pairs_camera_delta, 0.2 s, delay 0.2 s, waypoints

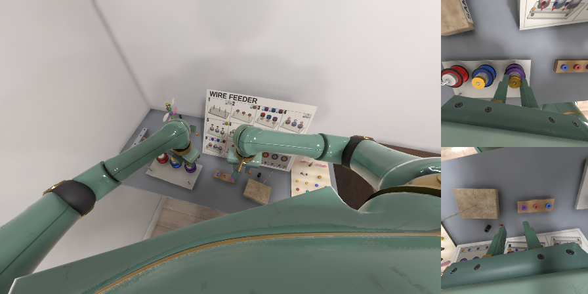R 82 88 593, 0 53 85, -98 -15 10, 36. L -135 67 626, 0 53 85, 83 47 -29, 24. Base. Head -15 58. Camera 640, 0 -53 -85

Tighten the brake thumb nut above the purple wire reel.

R: position x=+0 y=+0 z=+0 grip=-1 | L: position x=+1 y=+0 z=-1 rotation rx=+0.0 ry=+16.8 rz=+26.9 grip=+11 | base forward=+0 left=+0 turn_left=+0.0 | head pan=+0.1 tilt=+0.0
